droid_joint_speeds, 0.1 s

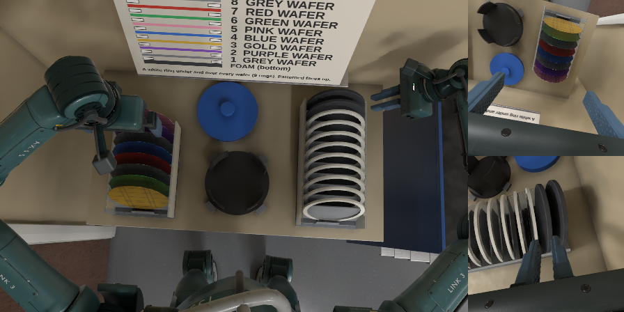R joints 83 49 -83 57 -58 87 -83, 560 -307 1021, -4 59 -80, 100 -1 -5, 15. L joints 119 45 -82 96 -64 115 -122, 406 217 1267, 0 0 -100, 0 100 0, 110. Torso joints 447. Base. Camera 246 14 1957, 17 1 -98, 6 -100 0

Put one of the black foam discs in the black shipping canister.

[0.00, -0.11, -0.02, -0.17, 0.01, 0.08, 0.01, 0.86, 0.00, 0.00, 0.00, 0.00, 0.00, 0.00, 0.00, 0.00, 0.000, 0.000, 0.000, 0.00]
